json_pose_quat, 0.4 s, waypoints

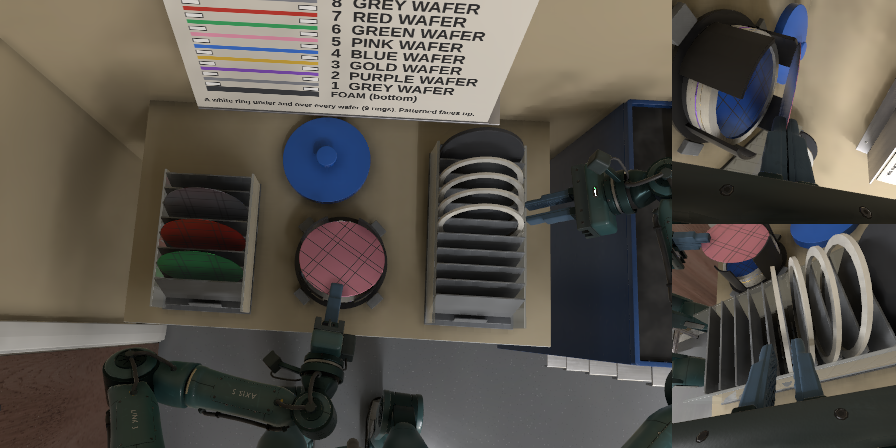R 520 -291 984, -14 77 -63, 97 -1 -22, 16. L 370 35 952, 92 -10 -38, 38 -3 93, 0. Base. Camera 309 29 1957, 17 1 -98, 6 -100 0
{"right": {"position": [0.520, -0.291, 0.984], "rotation": [0.367, -0.673, -0.601, -0.226], "gripper": 0.016}, "left": {"position": [0.370, 0.035, 0.952], "rotation": [0.418, 0.614, 0.559, 0.370], "gripper": 0.000}, "base": [0.000, 0.000, 0.000]}

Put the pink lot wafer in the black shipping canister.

{"right": {"position": [0.518, -0.273, 0.968], "rotation": [0.385, -0.680, -0.590, -0.203]}, "left": {"position": [0.370, 0.035, 0.923], "rotation": [0.452, 0.589, 0.536, 0.402]}}
